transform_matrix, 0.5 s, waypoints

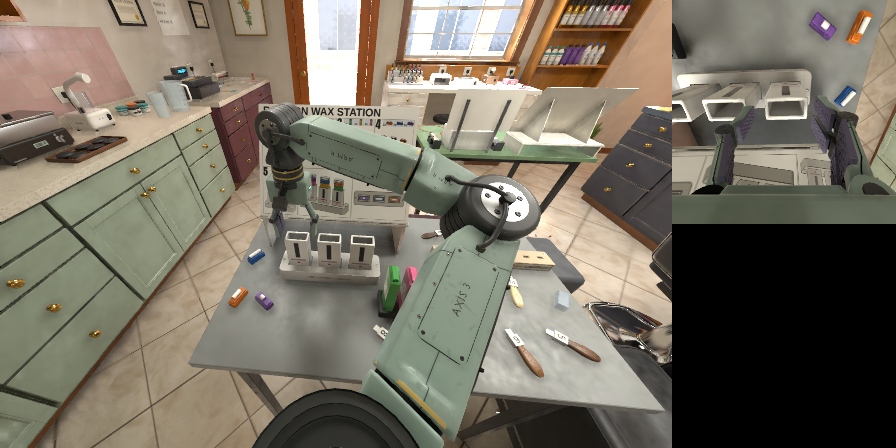R 663 97 164, 1 0 -100, 12 99 0, 73. Base. Camera 241 0 537, 76 0 -65, 0 -100 0
matrix: -0.993 0.121 0.005 0.663 0.121 0.993 -0.001 0.097 -0.005 0.000 -1.000 0.164; gripper: 0.073
base: 0.000 0.000 0.000

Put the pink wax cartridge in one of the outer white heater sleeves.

matrix: -0.752 0.657 0.045 0.618 0.656 0.754 -0.040 -0.003 -0.060 -0.001 -0.998 0.199; gripper: 0.068
